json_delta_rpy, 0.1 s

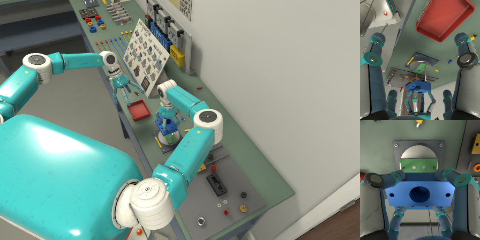R 521 -99 139, 0 0 -100, -100 -8 0, 64, tips 0 -40 122, 40 0 122, 0 38 122, -38 0 122. L 567 137 168, -8 -44 -90, 81 49 -32, 126, tips 0 73 123, 73 0 123, 0 -73 123, -73 0 123. Base. Camera -145 -409 1057, 59 22 -77, 39 -92 3

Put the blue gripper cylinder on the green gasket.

{"right": {"position": {"x": 2.8, "y": 0.0, "z": -1.0}, "grip": 0.39, "middle": {"middle_x": 0.0, "middle_y": 0.0, "middle_z": -1.0}}}
